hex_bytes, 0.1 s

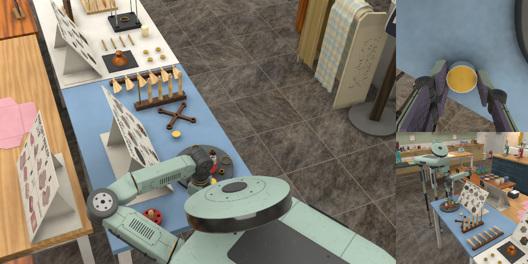R 36 1398 1050, 0 100 0, 54 0 84, 36. Base. Camera 1430, 2 70 72, 100 -2 0

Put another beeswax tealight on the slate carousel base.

7F980C788800800800BFB800800800
